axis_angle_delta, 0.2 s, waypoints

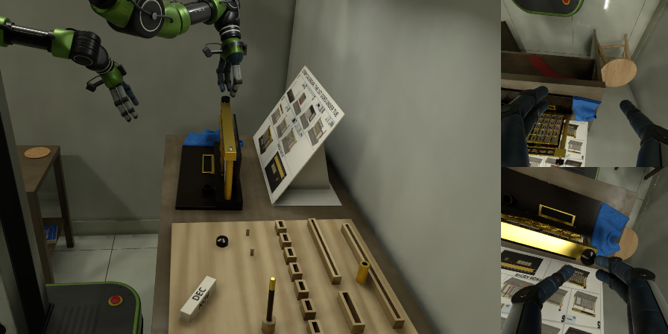R 526 226 1013, 0 2 -100, -33 94 2, 29, tips 0 -24 145, 12 23 146, -12 23 146. L 233 291 921, 48 -2 -88, 1 100 -1, 105, tips 0 62 146, 12 -60 147, -12 -61 147. Base. Camera 386 -996 1423, 16 86 -48, 99 -14 7

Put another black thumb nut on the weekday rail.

right position: 6.6 -3.4 0.8; rotation: 0.89 0.07 -0.46 8.8; gripper: 3.0; thumb: 0.0 0.0 0.0; index: 0.0 0.1 0.1; middle: 0.0 0.0 0.0
left position: 0.0 -0.1 0.0; rotation: 1.00 -0.08 0.02 0.3; thumb: 0.0 0.0 0.0; index: 0.0 0.0 0.0; middle: 0.0 0.0 0.0
base: 0.0 0.0 0.0
